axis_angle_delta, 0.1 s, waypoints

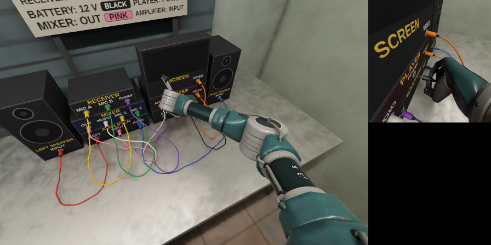R 733 -34 103, 47 20 -86, 39 -92 0, 2, tips 18 34 107, 19 56 108, 7 45 63, -10 43 56, -22 42 51. Base. Camera 134 -6 652, 67 -3 -74, -5 -100 0

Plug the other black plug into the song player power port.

position: 0.7 0.3 -0.1; rotation: 0.04 -0.15 -0.99 2.8; gripper: 0.0; thumb: 0.2 1.6 -0.9; index: 0.3 -1.5 -0.9; middle: 0.0 -0.1 0.0; ring: 0.0 0.0 0.0; little: 0.0 0.0 0.0
base: 0.0 0.0 0.0
